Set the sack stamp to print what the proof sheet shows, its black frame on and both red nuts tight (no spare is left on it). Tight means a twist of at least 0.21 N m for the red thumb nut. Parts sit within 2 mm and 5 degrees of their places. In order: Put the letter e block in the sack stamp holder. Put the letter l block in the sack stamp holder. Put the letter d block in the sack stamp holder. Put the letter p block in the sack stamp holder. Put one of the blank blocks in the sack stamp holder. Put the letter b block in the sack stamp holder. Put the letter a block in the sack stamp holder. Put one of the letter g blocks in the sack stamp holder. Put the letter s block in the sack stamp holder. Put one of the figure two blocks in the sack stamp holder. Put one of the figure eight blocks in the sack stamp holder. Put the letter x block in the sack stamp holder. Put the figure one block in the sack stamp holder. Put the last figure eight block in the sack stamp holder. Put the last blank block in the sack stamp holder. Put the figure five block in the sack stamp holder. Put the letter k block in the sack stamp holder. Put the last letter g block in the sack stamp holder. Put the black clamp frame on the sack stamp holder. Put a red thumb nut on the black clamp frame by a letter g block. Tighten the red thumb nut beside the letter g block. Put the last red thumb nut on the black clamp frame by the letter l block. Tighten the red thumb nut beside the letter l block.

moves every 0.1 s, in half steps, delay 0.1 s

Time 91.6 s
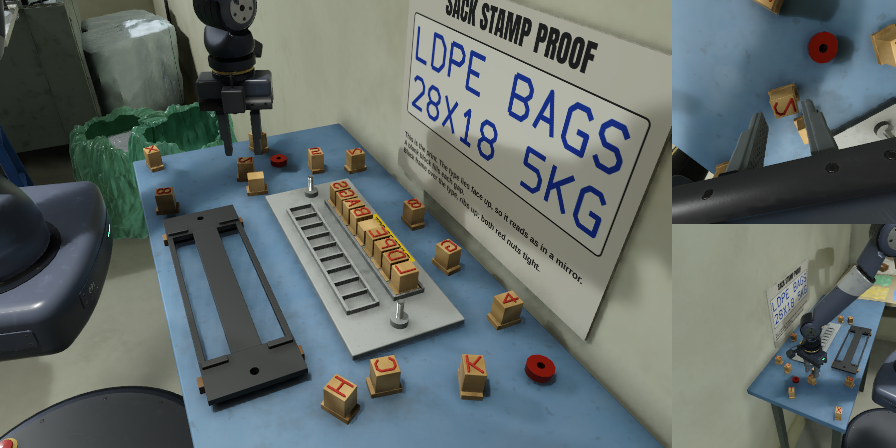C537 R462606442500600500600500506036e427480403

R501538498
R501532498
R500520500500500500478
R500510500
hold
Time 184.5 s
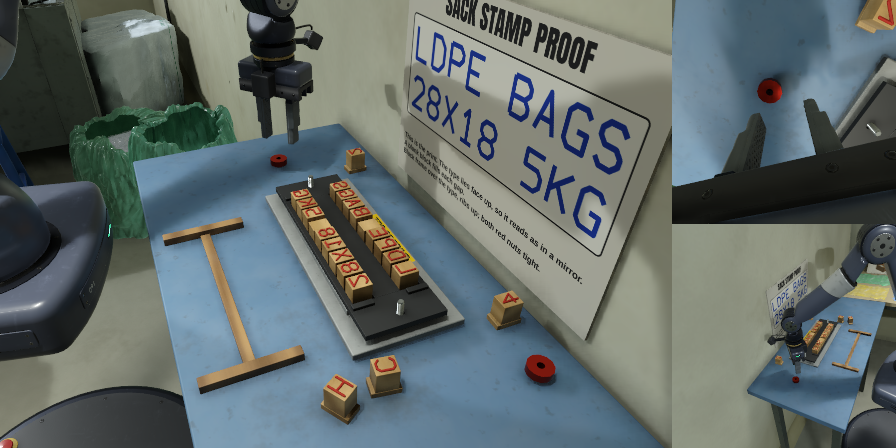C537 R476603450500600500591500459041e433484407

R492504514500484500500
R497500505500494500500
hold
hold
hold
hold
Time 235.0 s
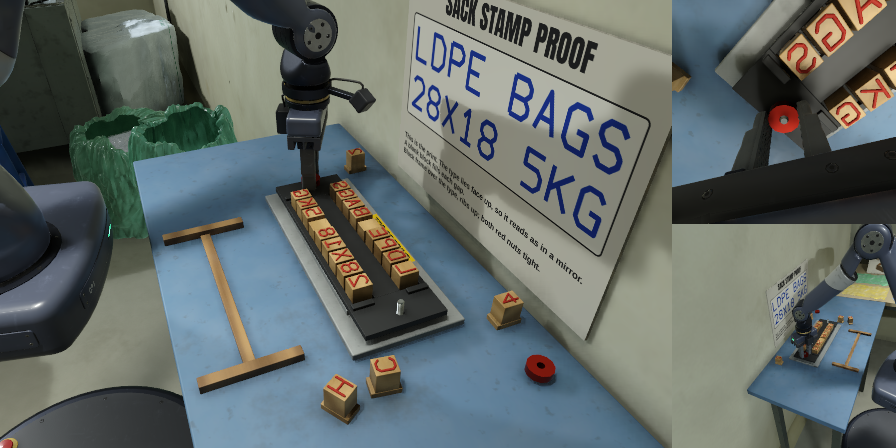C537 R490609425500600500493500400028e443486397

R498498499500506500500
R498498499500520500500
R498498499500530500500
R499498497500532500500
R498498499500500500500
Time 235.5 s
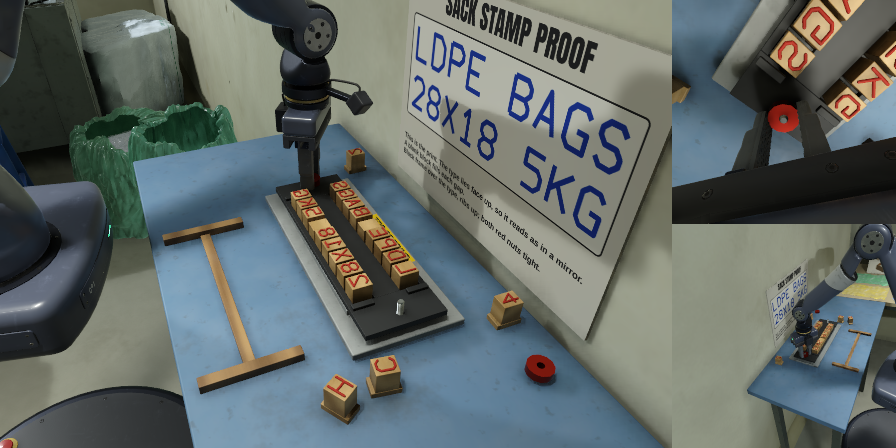C537 R490609425500600500478500402028e443486397

hold
hold
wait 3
R499500497500508500500
R501500498500518500500
R501500498500522500500
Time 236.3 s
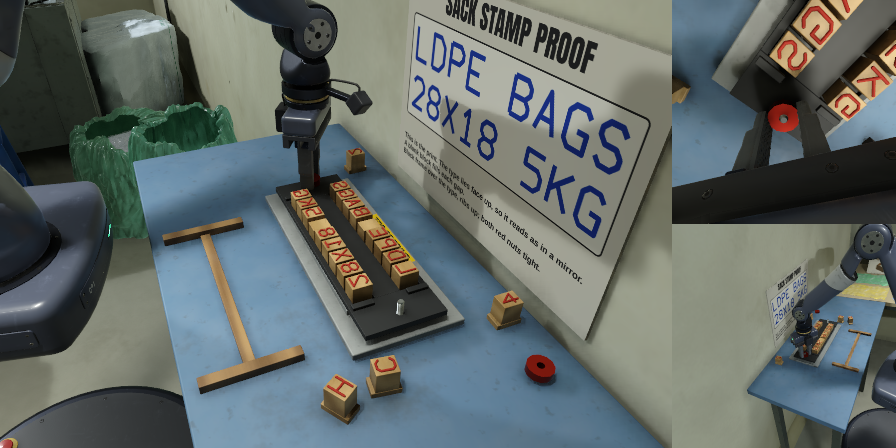C537 R490609425500600500479500402027e443486397

R499500497500520500500
R498500499500514500500
hold
hold
R498500499500512500500
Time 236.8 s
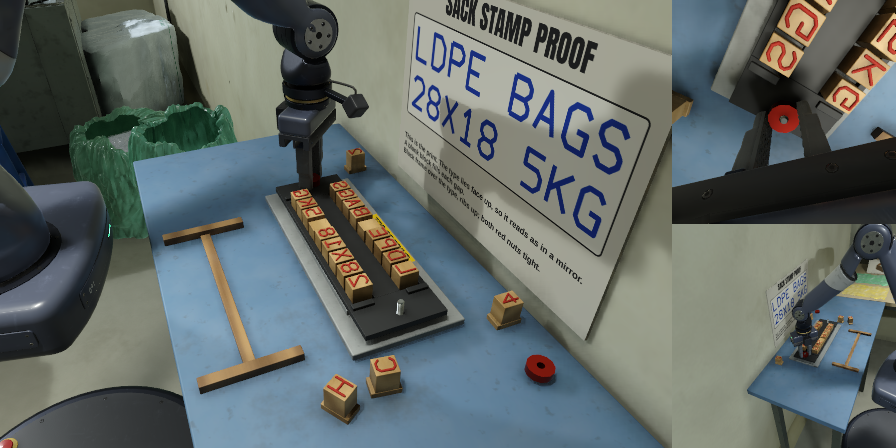C537 R490609425500600499467499406028e443486397

R498498499500520500500
R500498500500514500500
hold
hold
R499498497501510498500
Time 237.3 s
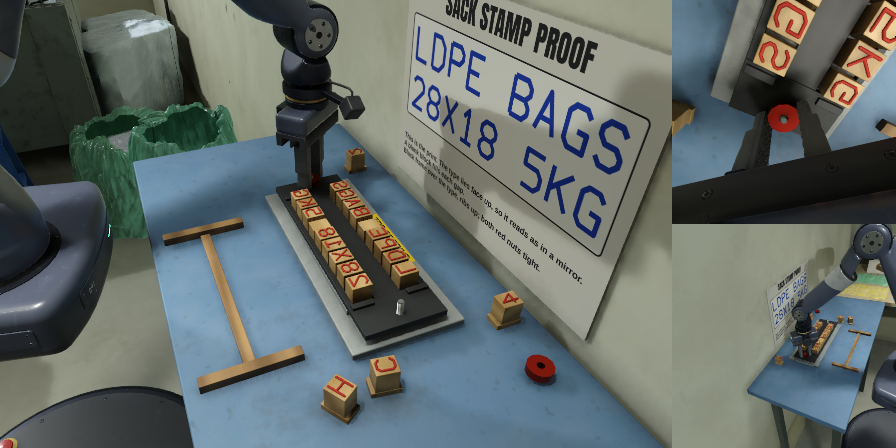C537 R490609425499600499458499409028e443486397

R499498497501518498500
R498500499500514500500
hold
hold
R498500499500510500500
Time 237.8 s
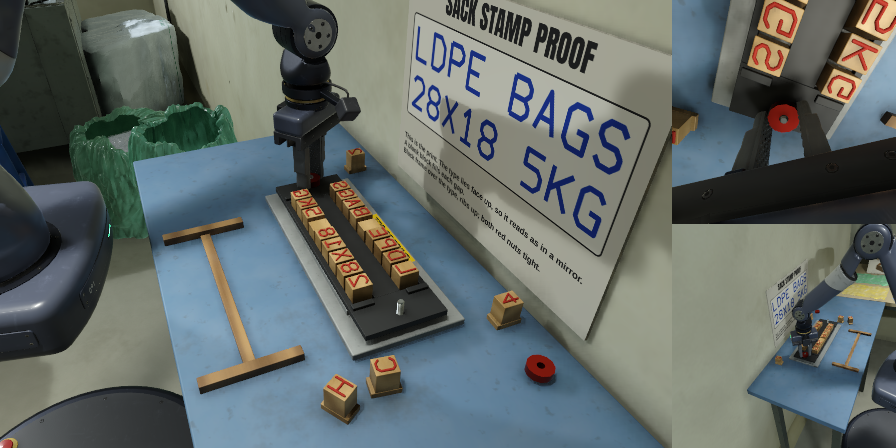C537 R490609425500600500450500413028e443486397

R498500499500518500500
R498500499500514500500
hold
hold
R499500497501514498500
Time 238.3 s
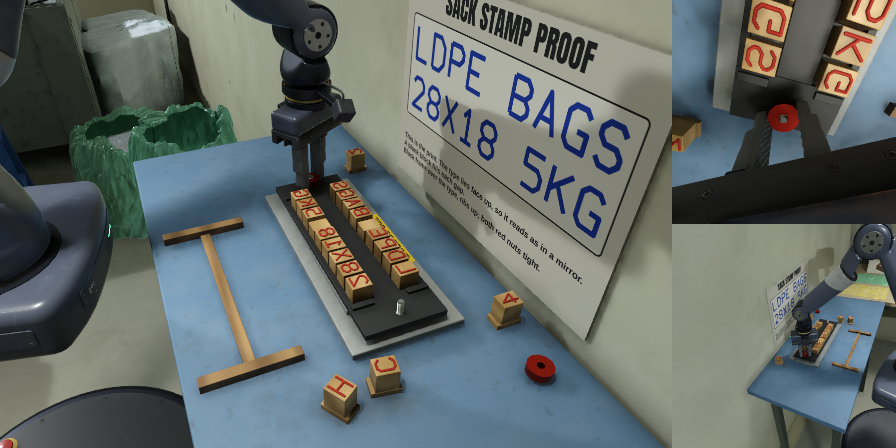C537 R490609425500600500443499418027e443486397

R499500497501526498500
R499500497502532501500
R499498497500500500500
hold
R498498499
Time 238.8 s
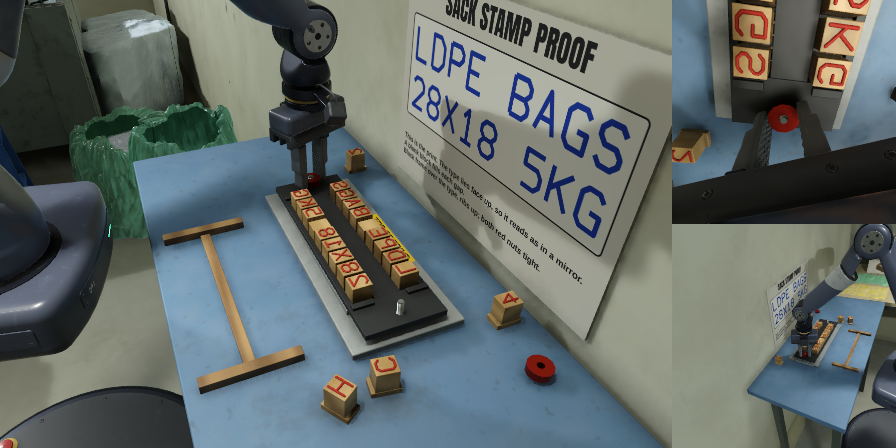C537 R490609425500600500433500426028e443486397

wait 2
R498498499500500500500
R498498499500508500500
R498498499500516500500
R498498499500522500500
R500498500500522500500
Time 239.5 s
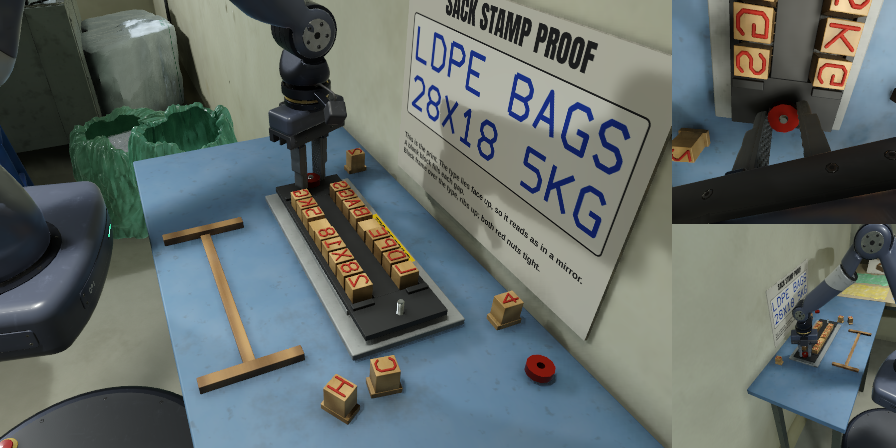C537 R490609425500600500429500430028e443486397

R501498498500514500500
hold
hold
R500498500501512498500
R498498499501520498500
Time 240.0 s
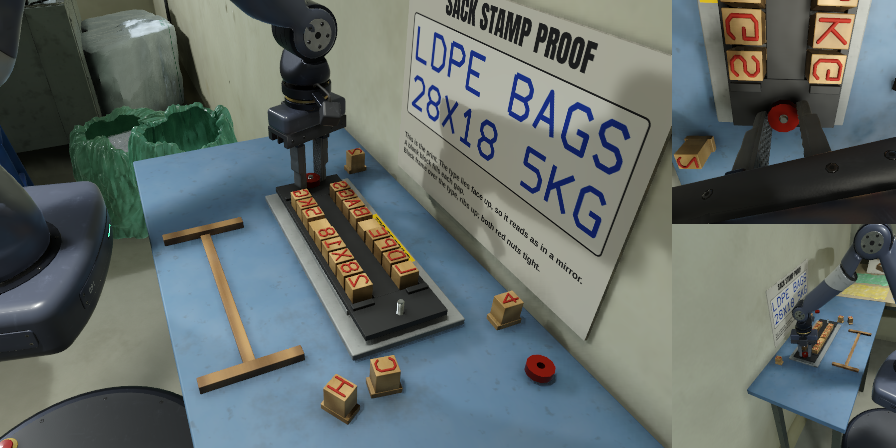C537 R490609425500600500424500435028e443486397

hold
R499498497500506500500
hold
hold
R498498499500510500500
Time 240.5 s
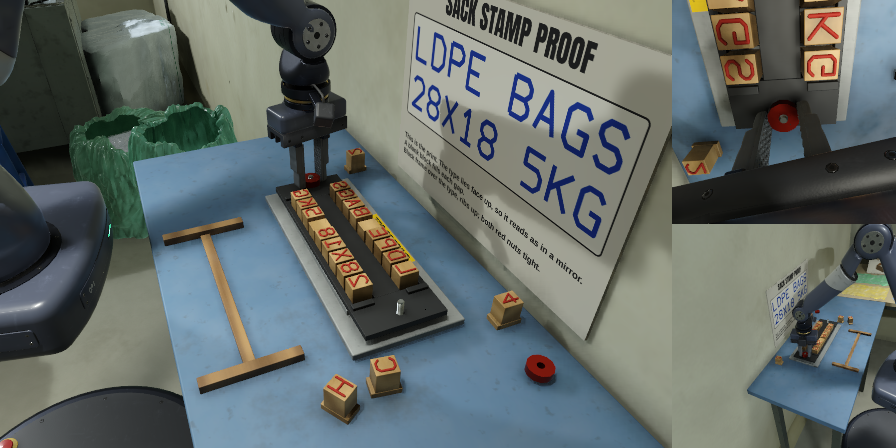C537 R490609425501600500419500442028e443486397

R498498499500518500500
R498498499500514500500
hold
hold
R499500497500510500500
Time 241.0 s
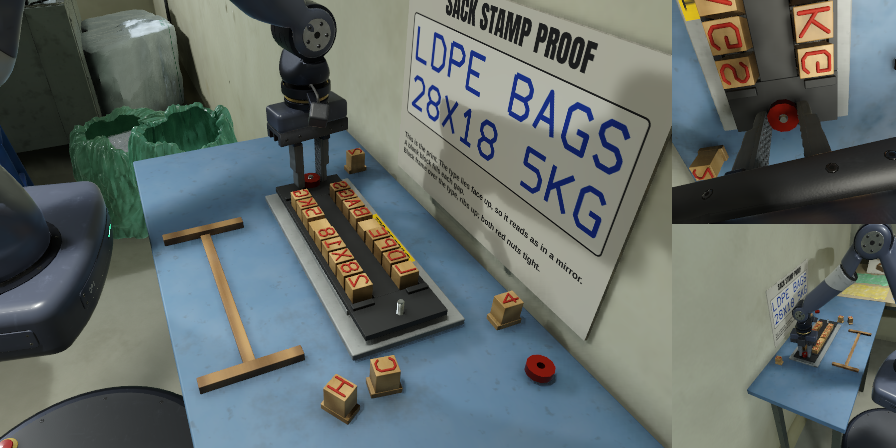C537 R490609425501600500414500449028e443486397

R499500497500518500500
R498500499500514500500
hold
hold
R498500499502500501515
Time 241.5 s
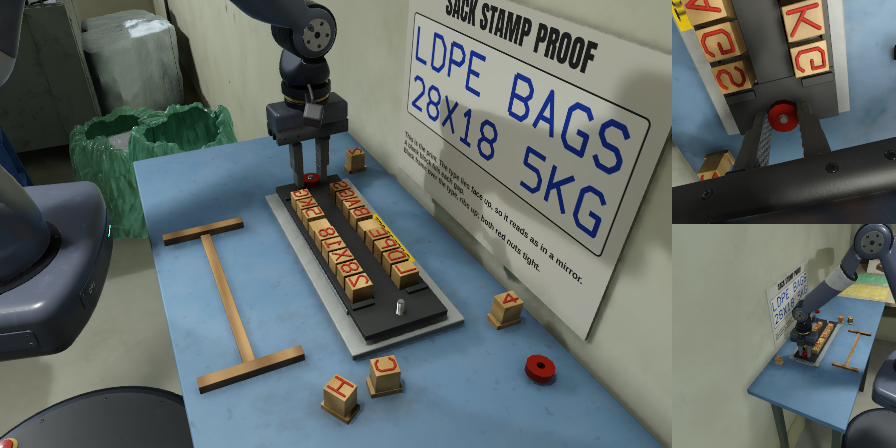C537 R490609425501600499410500457028e443486397

R498500499502500501508
R498500499500500500500
hold
R499498497500494500500
R499498497500462500500
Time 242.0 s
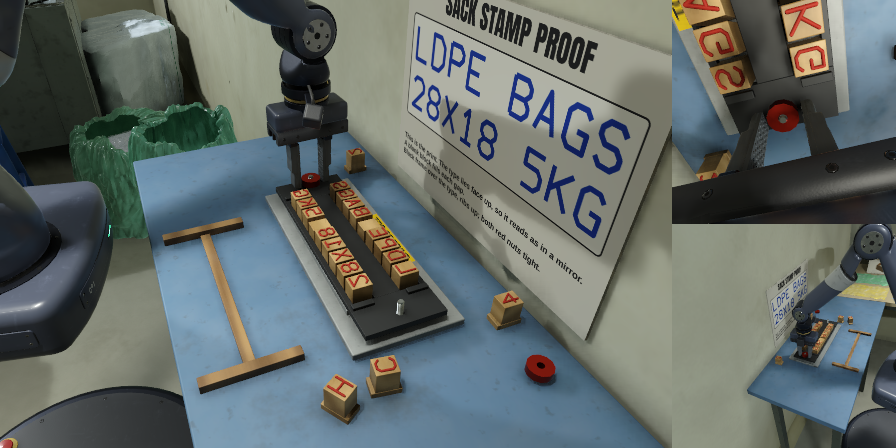C537 R490609425500600500410500456036e443486397

R499498497500426500500
R498498499500408500500
R500498500502408501500
R501498498502408501500
R499498497500414500480
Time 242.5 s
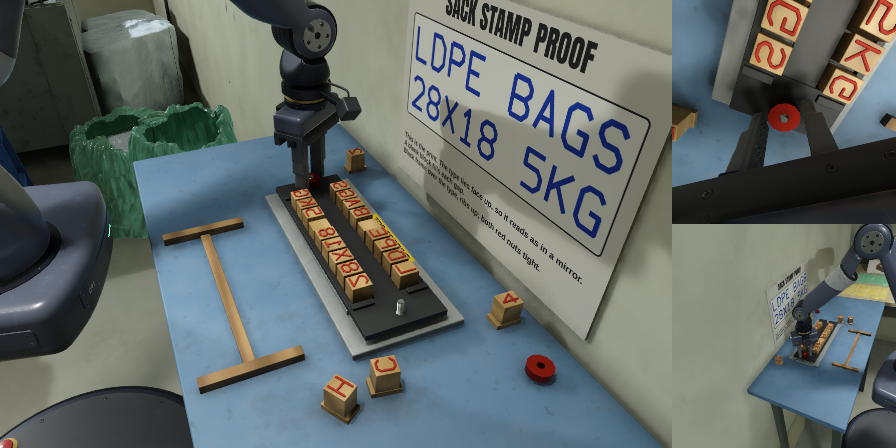C537 R490609425500600500461500408036e443486397

R499498497500446500500
hold
hold
R500498500500502500500
R500498500500514500500
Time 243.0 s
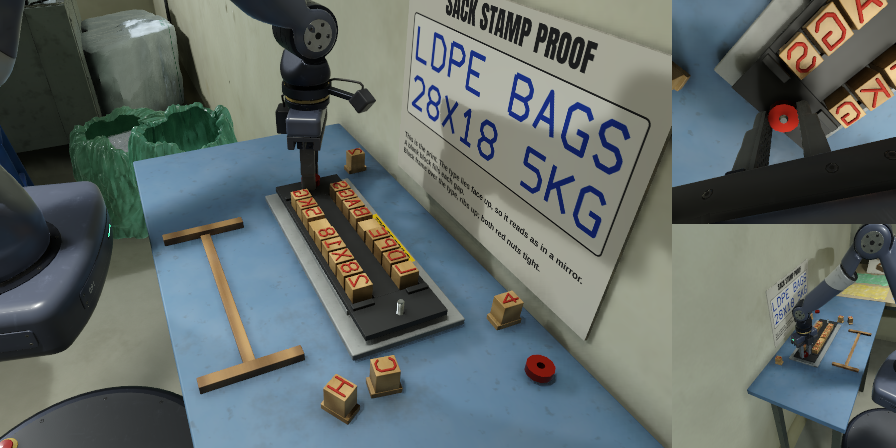C537 R490609425500600500493500400028e443486397

R500498500501526498500
R498498499501532498500
R498498499500534500500
R498498499500492500500
hold
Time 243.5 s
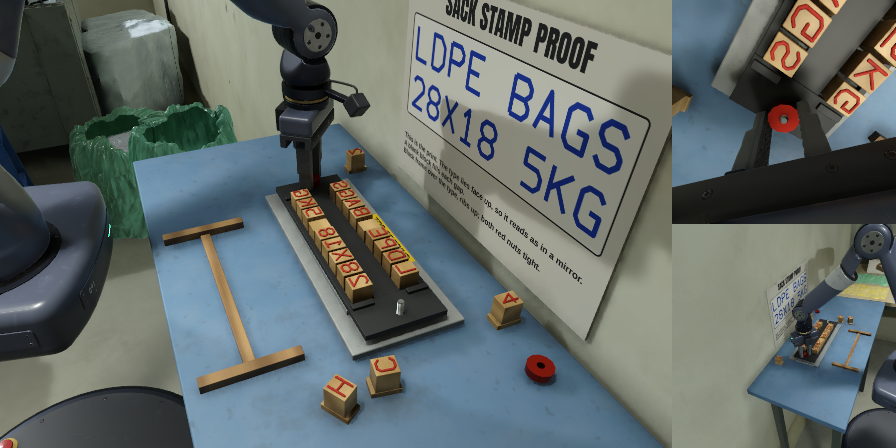C537 R490609425500600500472500404028e443486397

hold
hold
hold
R501498498500510500500
R501498498500518500500
R499498497500522500500
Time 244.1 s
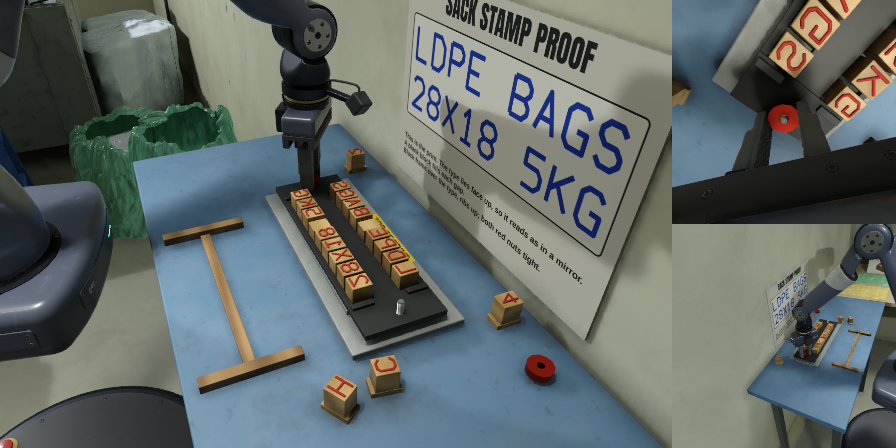C537 R490609425500600500477500403028e443486397

R498498499500522500500
hold
hold
hold
R498498499501512498500
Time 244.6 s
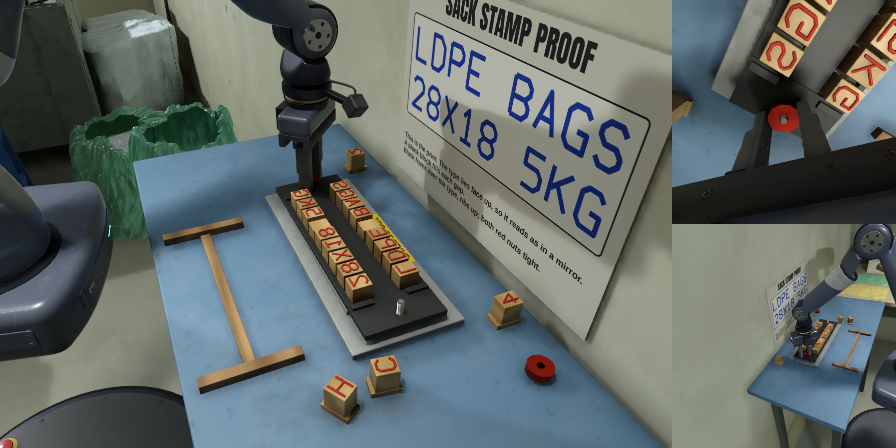C537 R490609425500600500467500406028e443486397

R499498497501520498500
R499498497500514500500
hold
hold
R498500499500512500500
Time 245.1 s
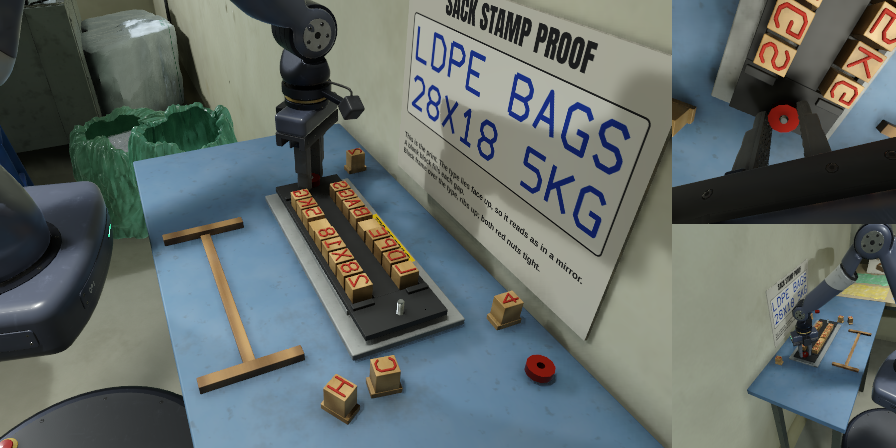C537 R490609425500600500458500409028e443486397

R498500499500520500500
R499500497500514500500
hold
hold
R499500497500510500500
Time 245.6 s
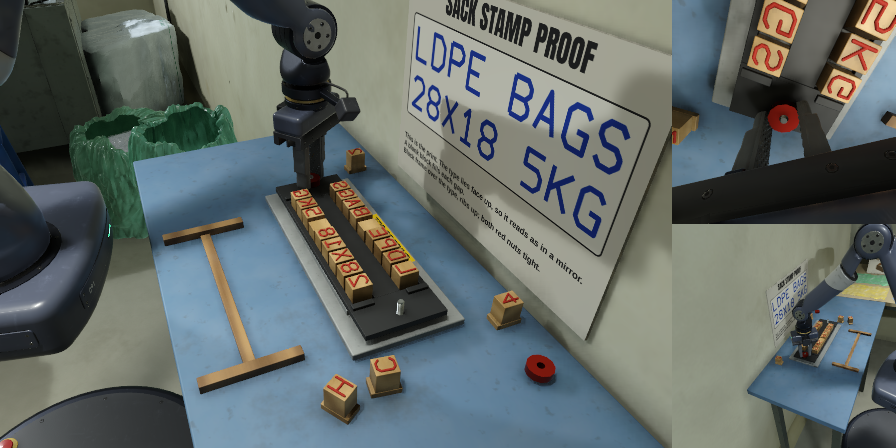C537 R490609425500600500450500413028e443486397

R499500497500518500500
R499500497500514500500
hold
hold
R498498499500514500500
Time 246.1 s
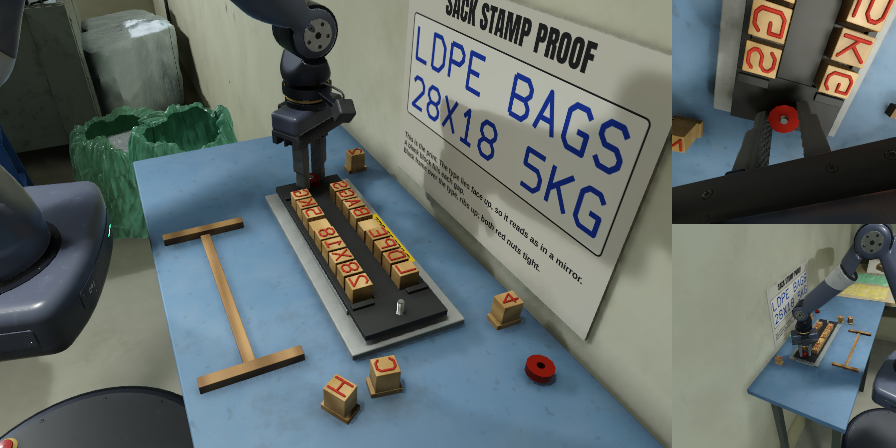C537 R491609425500600500442500418027e443486397

R498498499500526500500
R499498497500532500500
R499498497500532500500
R498498499500490500500
hold
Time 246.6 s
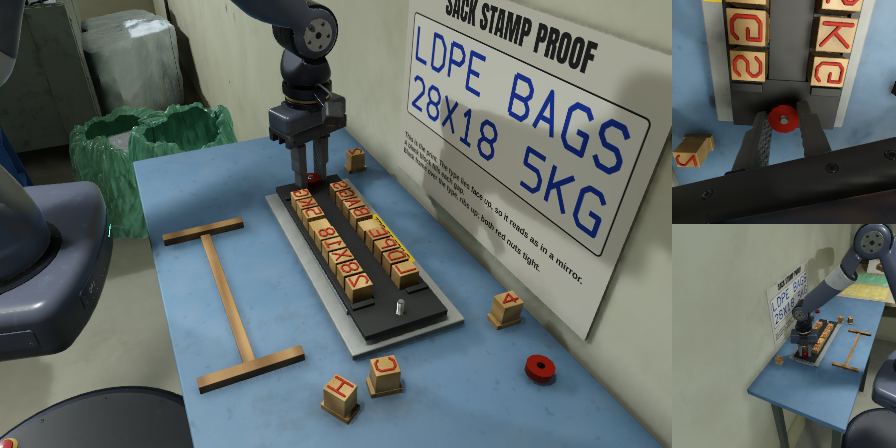C537 R491609425500600500427500432028e443486397

hold
hold
hold
R499500497500508500500
R499500497500516500500
R499500497500522500500
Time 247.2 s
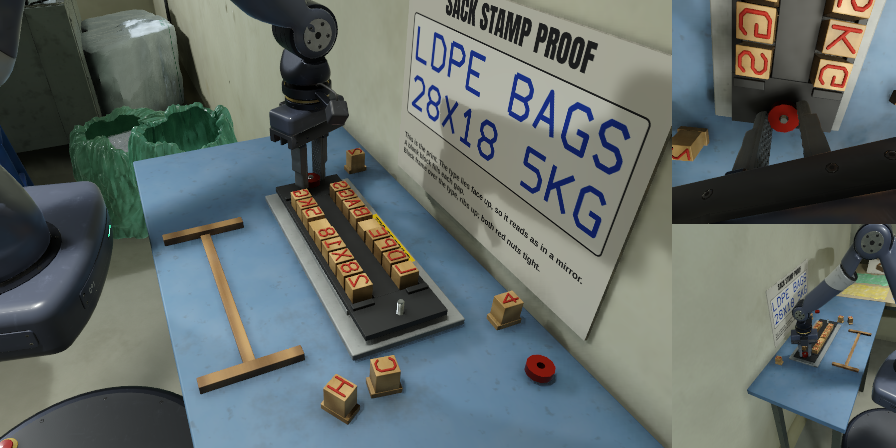C537 R490609425500600500432500427027e443486397

R499500497500522500500
R499500497500514500500
hold
hold
R498500499500510500500
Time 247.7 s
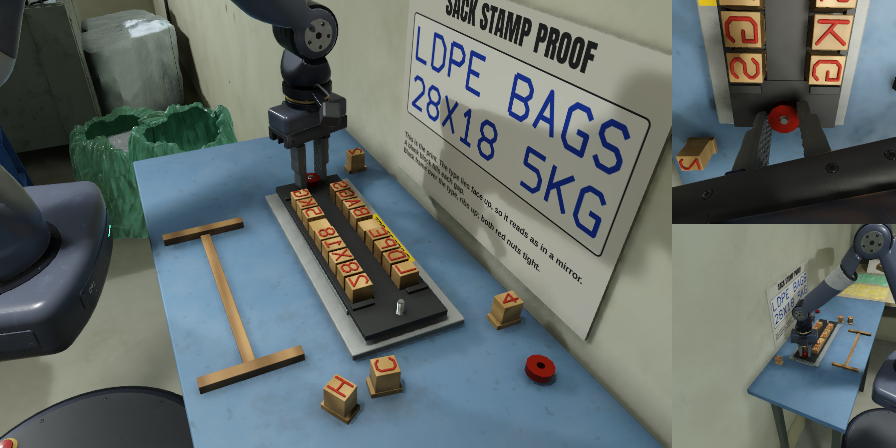C537 R491609424500600500424500435028e443486397

R497500498500518500500
R497500498500516500500
hold
hold
R499498497500510500500
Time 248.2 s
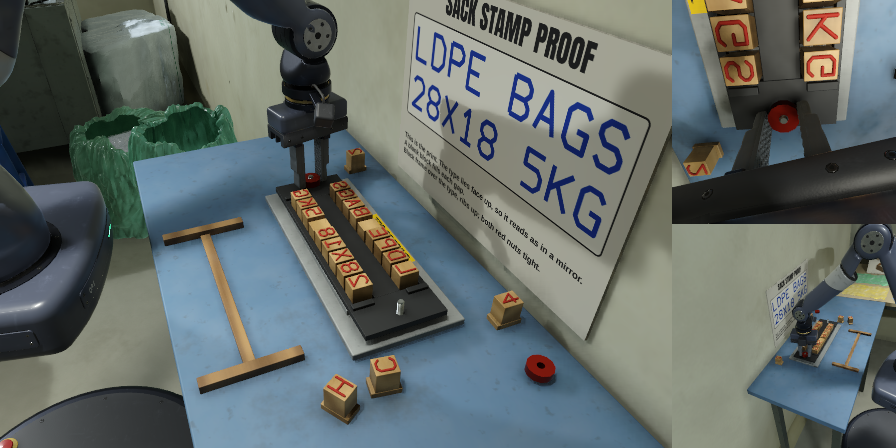C537 R490609425500600500418500442028e443486397

R499498497500518500500
R499498497500514500500
hold
hold
R498498499500510500500
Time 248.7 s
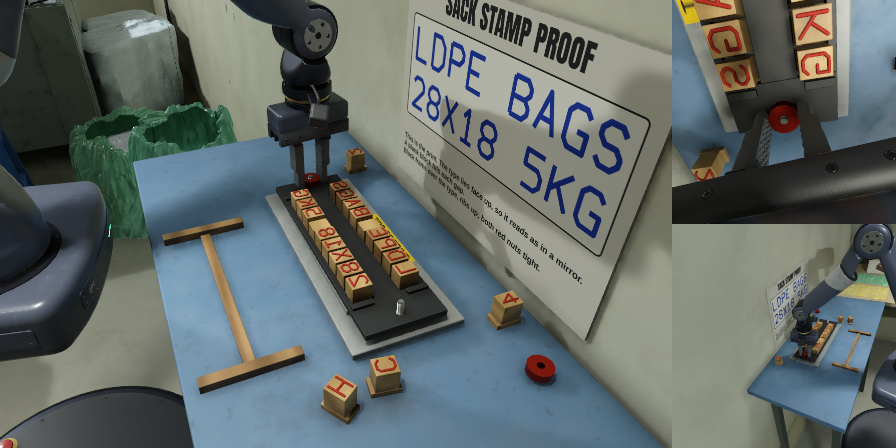C537 R491609425500600500414500450028e443486397

R498498499500518500500
R499498497500514500500
hold
hold
R499498497500500500514
R499498497500500500508
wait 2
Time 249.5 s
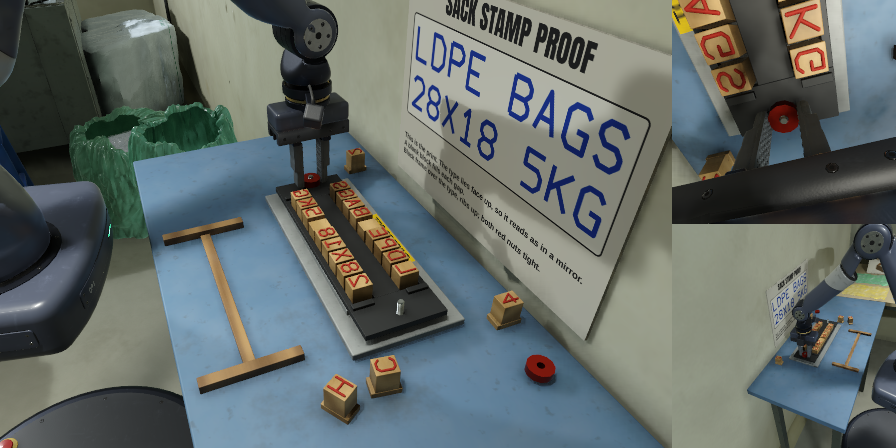C537 R491609425500600500409500458027e443486397

hold
hold
hold
hold
R498498499500494500500
R498498499500462500500
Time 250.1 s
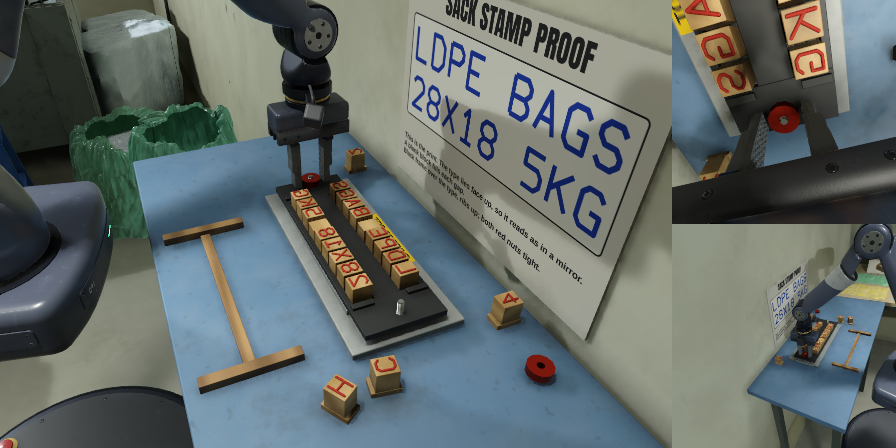C537 R491609424500600500409500458035e443486397

R498500499500426500500
R498500499500410500500
R498500499502408501500
R498500499502408501500
R499500497500414500480
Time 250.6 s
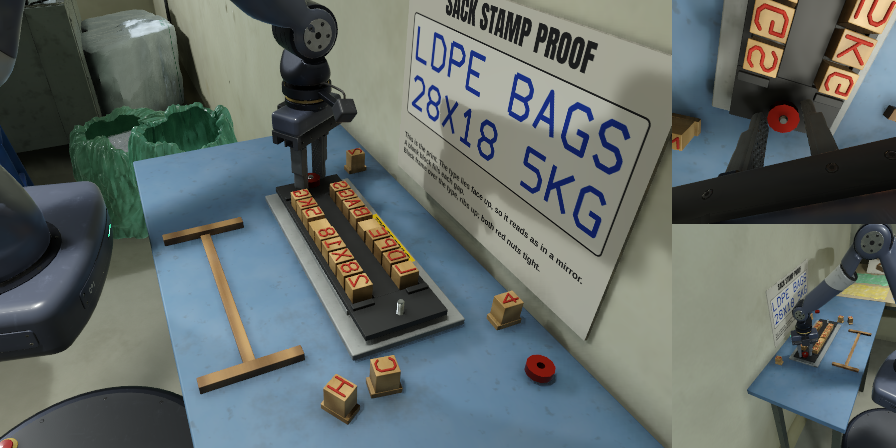C537 R490609425500600500452500412035e443486397

R499500497500446500500
hold
hold
R498498499500502500500
R498498499500514500500
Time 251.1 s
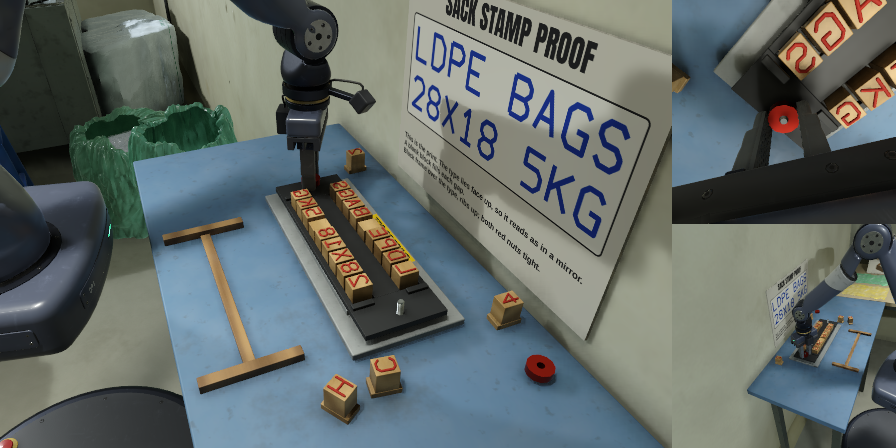C537 R490609425500600500491500400028e443486397

R498498499501526498500
R499498497501532498500
R499498497500532500500
R498498499500492500500
hold
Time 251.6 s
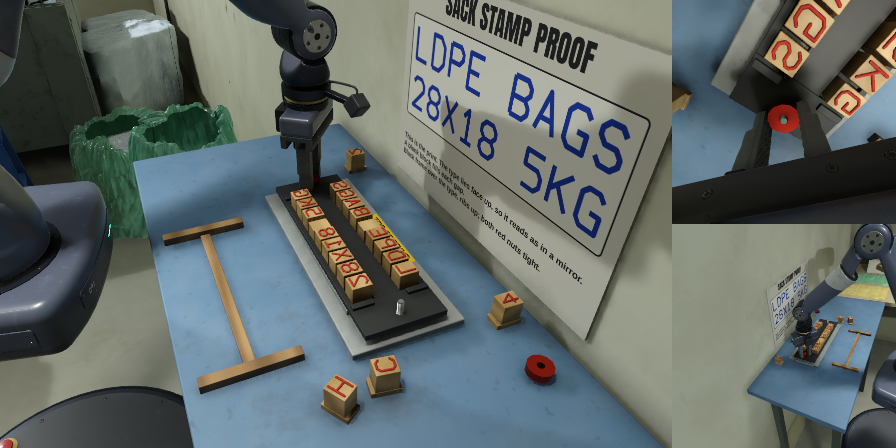C537 R490609425500600500471500404028e443486397

hold
hold
hold
R499498497500508500500
R499498497500516500500
R499498497500522500500
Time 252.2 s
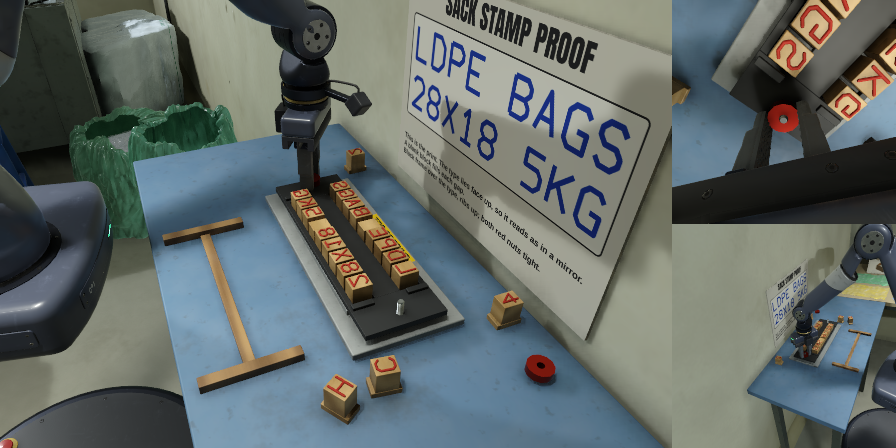C537 R490609425500600500478500402027e443486397

R498498499500522500500
R498498499500514500500
hold
hold
R501498498500512500500
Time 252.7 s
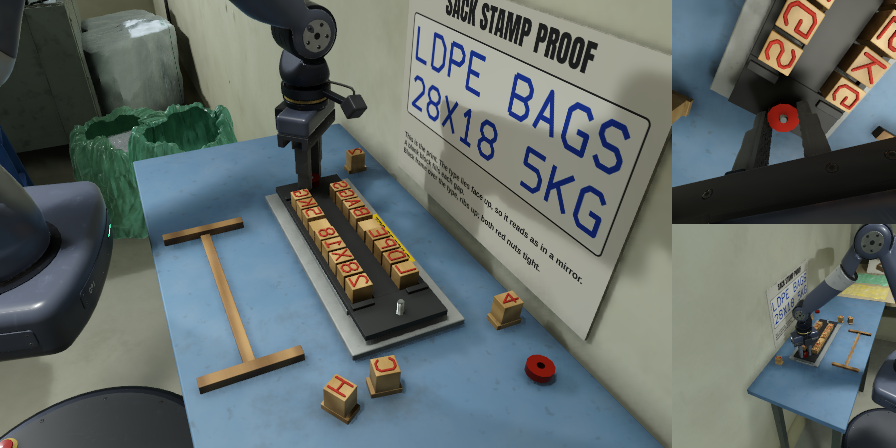C537 R490609425500600500466500406028e443486397

R501498498500520500500
R499500497500514500500
hold
hold
R498500499500512500500
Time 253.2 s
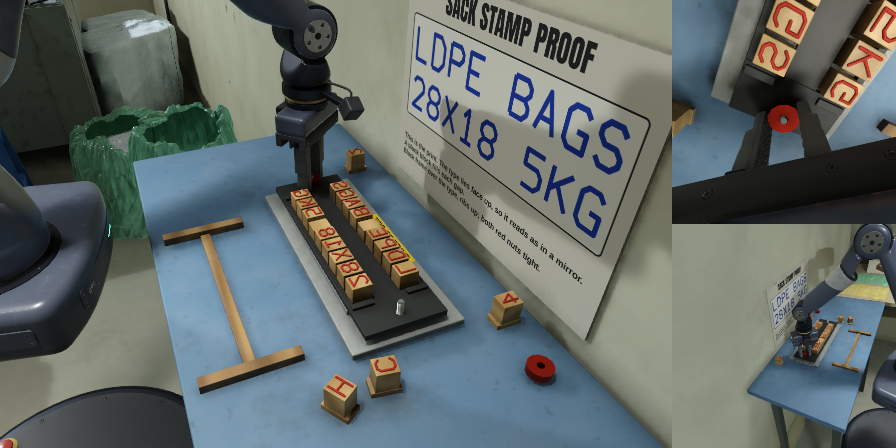C537 R490609425500600500458500409028e443486397

R498500499500520500500
hold
R498500499500504500500
hold
hold
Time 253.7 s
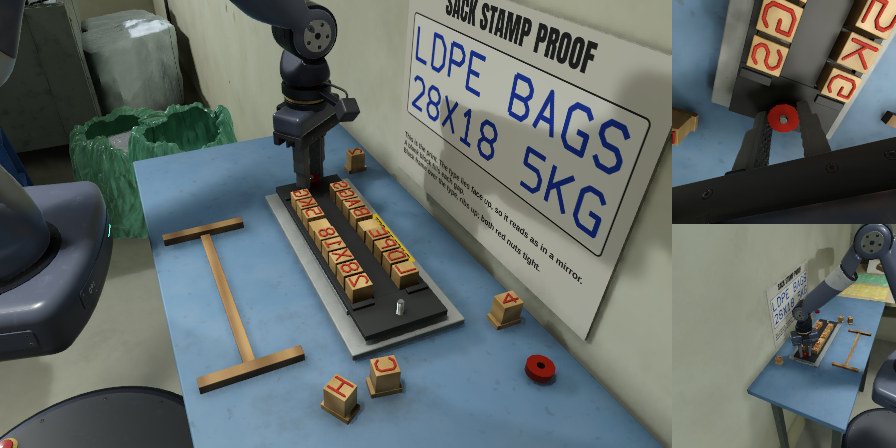C537 R490609425500600500450500414028e443486397

R498500499500510500500
R499500497500518500500
R499500497500514500500
hold
hold
R499498497500514500500
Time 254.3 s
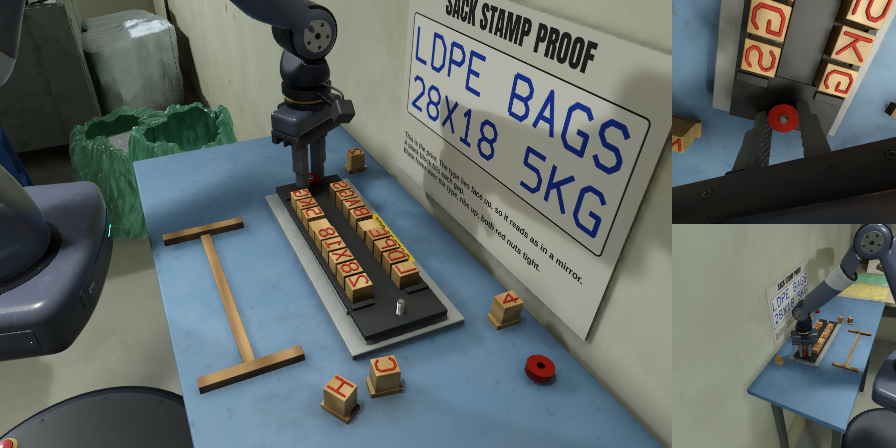C537 R490609425500600500442500418028e443486397

R499496497500528500500
R499496497500532500500
R499496497500532500500
R498498499500492500500
hold
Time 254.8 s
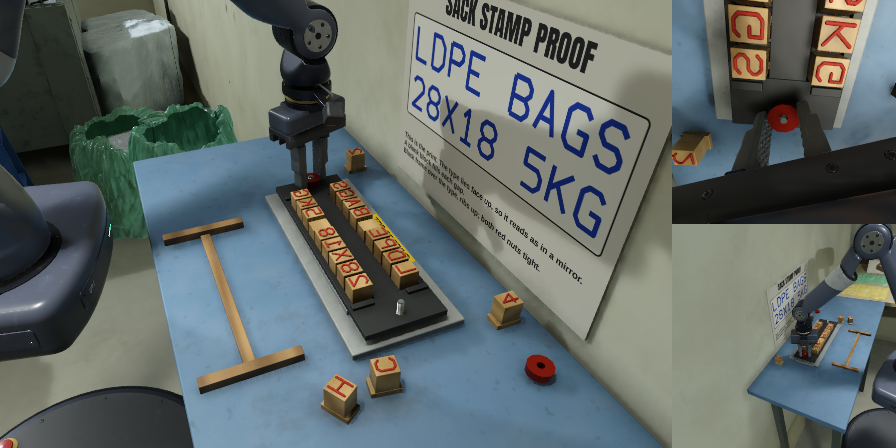C537 R490609425500600500427500432028e443486397

hold
hold
hold
R499500497500508500500
R499498497500516500500
R499498497500522500500
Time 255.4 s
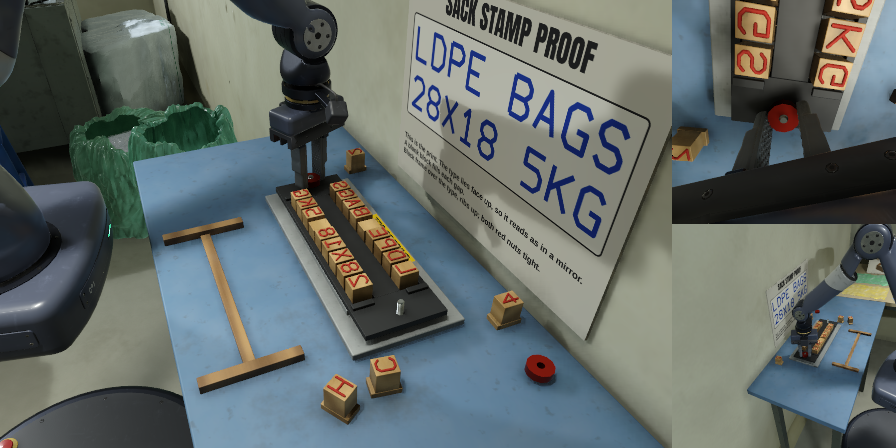C537 R490609425500600500432500427027e443486397

R499498497500522500500
R498498499500516500500
hold
hold
hold
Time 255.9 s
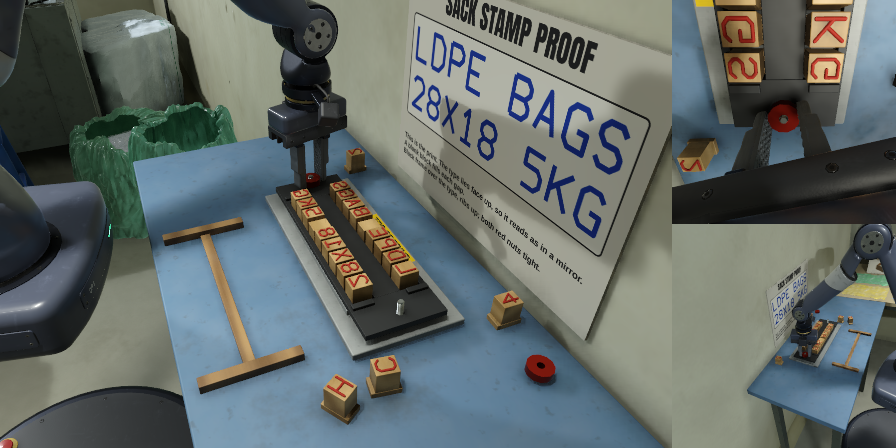C537 R490609425500600500422500437028e443486397

hold
R498500496500510500500
R498500496500518500500
R498500496500514500500
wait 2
R497498498500512500500
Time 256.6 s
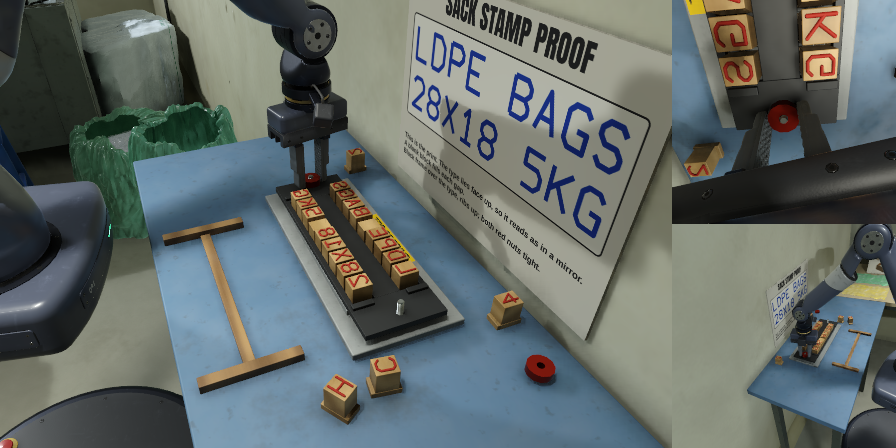C537 R490609425500600500418500443028e443486397

R497498498500520500500
R498498496500514500500
hold
hold
R499498497499510502500
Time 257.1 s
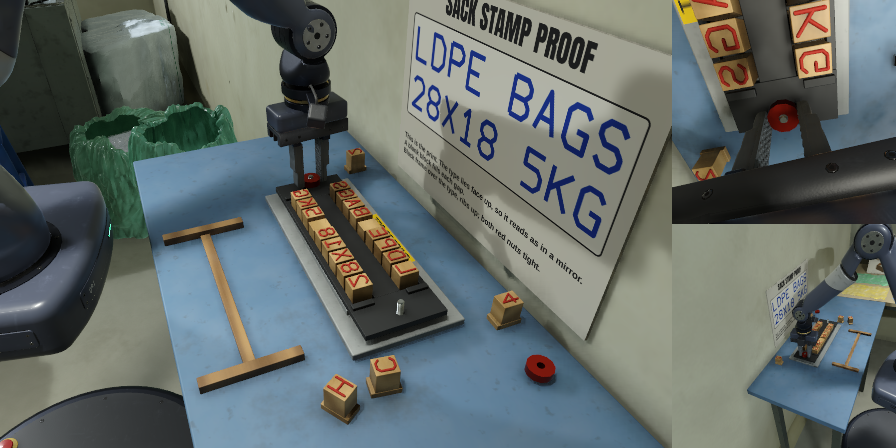C537 R490609425500600500413500451028e443486397

R499498497499518502500
R499500497500514500500
hold
hold
R499500497500500500515
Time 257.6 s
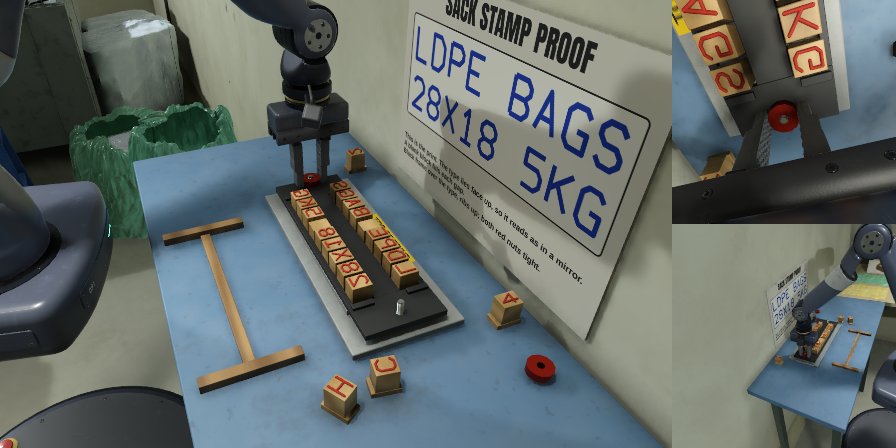C537 R490609425500600500409500459027e443486397

R499500497500500500508
hold
R498498499
R498498499500494500500
R498498499500462500500
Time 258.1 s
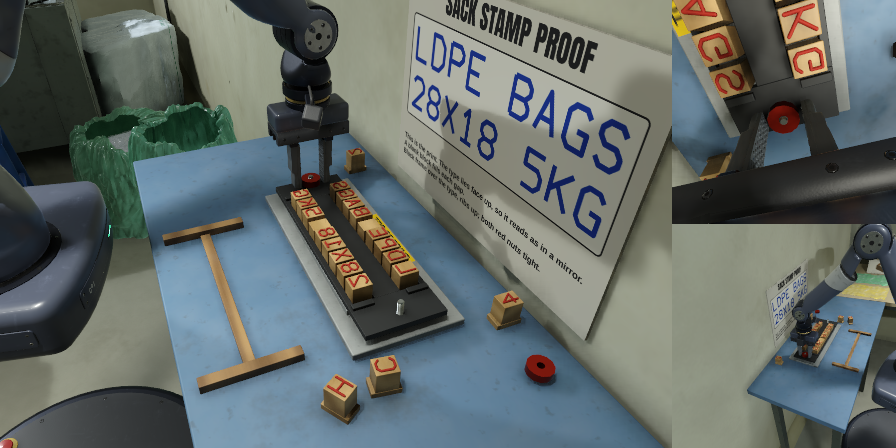C537 R490609425500600500409500459035e443486397

R498498499501426498500
R498498499501410498500
R499498497500406500500
R499498497500406500500
R500498500502414501480
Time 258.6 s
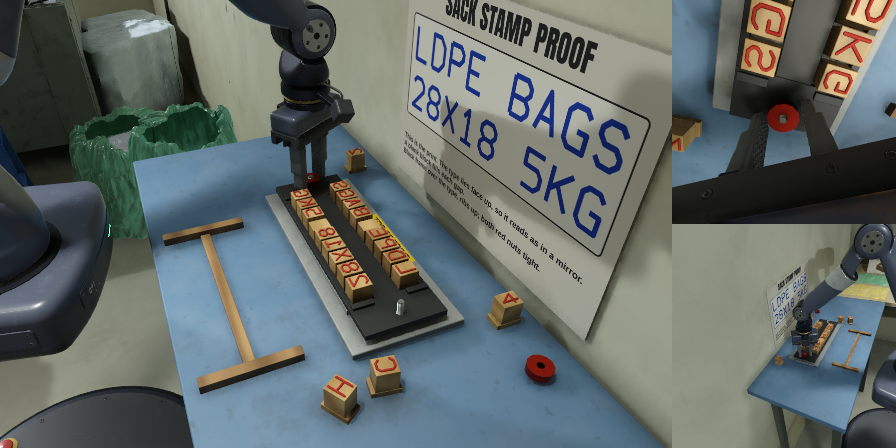C537 R490609425500600500450500413035e443486397

R498498499500446500500
R499500497500480500500
hold
R498500499500502500500
R500498500500514500500
